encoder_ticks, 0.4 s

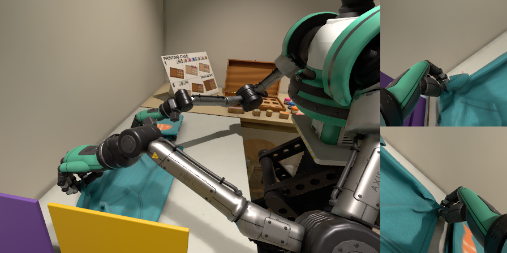R joints 40 13 -47 88 -1 -54 40, 615 6 45, 32 7 -94, 92 22 33, 0, tips 18 43 123, 22 58 127, 4 53 125, -13 48 121, -28 50 109. L joints 22 38 -11 103 24 -55 21, 607 306 99, 31 0 -95, -95 -1 -31, 0, tips 11 -45 122, 23 -53 125, 3 -58 126, -13 -50 122, -27 -51 109. Torso joints 236. Base. Camera 307 592 438, 17 -87 -47, -98 -22 5
2502,2200,1514,3045,2036,1432,2504,0,18,43,123,22,58,127,4,53,125,-13,48,121,-28,50,109,2303,2482,1921,3217,2320,1427,2285,0,11,-45,122,23,-53,125,3,-58,126,-13,-50,122,-27,-51,109,236,0,0,2048

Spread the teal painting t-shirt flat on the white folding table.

2428,2201,1521,3083,1873,1488,2601,0,17,55,118,21,44,122,4,50,123,-13,48,121,-28,50,109,2123,2459,1990,3323,2181,1541,2364,0,19,-73,107,19,-35,116,5,-45,120,-13,-51,122,-27,-51,109,236,0,0,2048
